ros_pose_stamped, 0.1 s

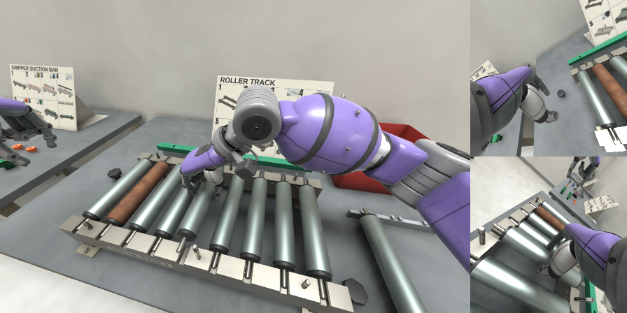R 436 72 908, 3 -1 -100, 20 98 0, 21, tips 21 20 125, 20 68 126, 7 45 63, -10 43 56. L 458 405 1012, 0 0 -100, -100 0 0, 26, tips 15 -18 124, 15 -76 125, 7 -43 74, -10 -40 66. Base. Head 0 39. Camera 203 0 1202, 78 0 -63, 0 -100 0
right_pose: {position: {x: 0.4360, y: 0.0716, z: 0.9081}, orientation: {x: 0.099, y: 0.995, z: -0.003, w: 0.013}}
right_gripper: {position: 0.0213}
right_thumb: {thumb_x: 0.0206, thumb_y: 0.0204, thumb_z: 0.1245}
right_index: {index_x: 0.0203, index_y: 0.0682, index_z: 0.1259}
right_middle: {middle_x: 0.0067, middle_y: 0.0453, middle_z: 0.0629}
right_ring: {ring_x: -0.0099, ring_y: 0.0434, ring_z: 0.0559}
left_pose: {position: {x: 0.4585, y: 0.4047, z: 1.0117}, orientation: {x: 0.707, y: -0.708, z: -0.001, w: 0.001}}
left_gripper: {position: 0.0261}
left_thumb: {thumb_x: 0.0149, thumb_y: -0.0184, thumb_z: 0.1244}
left_index: {index_x: 0.0151, index_y: -0.0757, index_z: 0.1250}
left_middle: {middle_x: 0.0065, middle_y: -0.0433, middle_z: 0.0741}
left_ring: {ring_x: -0.0102, ring_y: -0.0403, ring_z: 0.0661}
base: {forward: 0.0000, left: 0.0000, turn_left: 0.000}
head: {pan: 0.001, tilt: 0.678}

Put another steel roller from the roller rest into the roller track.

right_pose: {position: {x: 0.4360, y: 0.0706, z: 0.9061}, orientation: {x: 0.099, y: 0.995, z: -0.003, w: 0.013}}
right_gripper: {position: 0.0061}
right_thumb: {thumb_x: 0.0226, thumb_y: 0.0495, thumb_z: 0.1155}
right_index: {index_x: 0.0199, index_y: 0.0393, index_z: 0.1145}
right_middle: {middle_x: 0.0067, middle_y: 0.0454, middle_z: 0.0629}
right_ring: {ring_x: -0.0099, ring_y: 0.0435, ring_z: 0.0559}
left_pose: {position: {x: 0.4585, y: 0.4045, z: 1.0115}, orientation: {x: 0.707, y: -0.708, z: -0.001, w: 0.001}}
left_gripper: {position: 0.0264}
left_thumb: {thumb_x: 0.0149, thumb_y: -0.0185, thumb_z: 0.1244}
left_middle: {middle_x: 0.0065, middle_y: -0.0433, middle_z: 0.0742}
left_ring: {ring_x: -0.0102, ring_y: -0.0403, ring_z: 0.0656}
base: {forward: -0.0001, left: 0.0002, turn_left: 0.000}
